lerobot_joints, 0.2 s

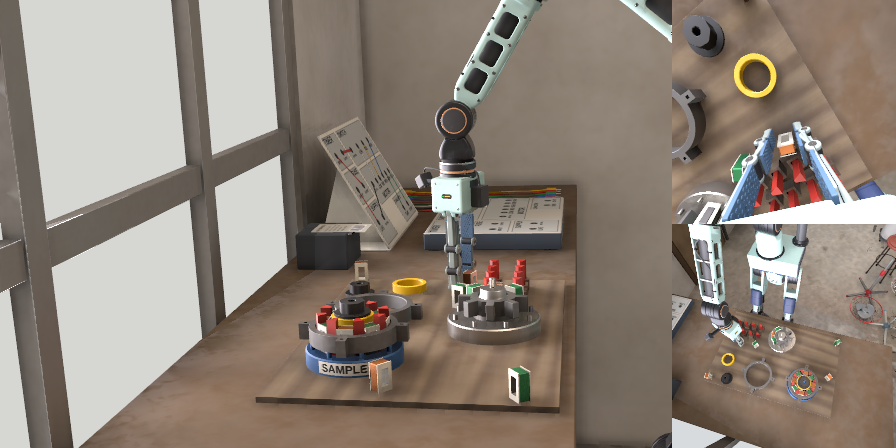R joints 8 41 4 108 -6 31 19, 501 -33 41, 0 0 -100, -31 -95 0, 34. Torso joints 380. Base. Camera 272 1652 495, 26 -95 -20, -97 -25 -6
{"j1.pos": 7.6, "j2.pos": 41.2, "j3.pos": 4.5, "j4.pos": 107.9, "j5.pos": -5.6, "j6.pos": 31.0, "j7.pos": 18.7, "grip.pos": 24, "t1.pos": 379.5, "forward.pos": 0.0, "left.pos": 0.0, "turn_left.pos": 0.0}

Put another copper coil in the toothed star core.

{"j1.pos": 7.5, "j2.pos": 41.2, "j3.pos": 4.5, "j4.pos": 107.9, "j5.pos": -5.6, "j6.pos": 31.1, "j7.pos": 18.7, "grip.pos": 9, "t1.pos": 379.5, "forward.pos": -0.1, "left.pos": 0.0, "turn_left.pos": 0.0}
